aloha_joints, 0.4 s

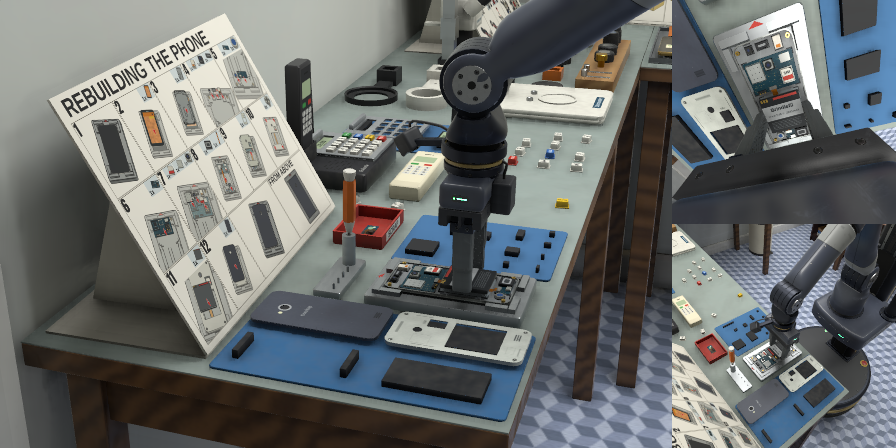R joints -4 31 95 0 54 4, 474 31 35, 0 0 -100, -1 -100 0, 51. Torso joints 380. Base. Camera 253 1055 537, 32 -86 -39, -94 -34 -2
[-0.072, 0.535, 1.667, 0.001, 0.935, 0.078, 0.46, 0.380, 0.000, 0.000, 0.000]

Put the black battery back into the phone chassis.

[-0.071, 0.541, 1.667, 0.001, 0.928, 0.077, 0.41, 0.380, 0.000, 0.000, 0.000]
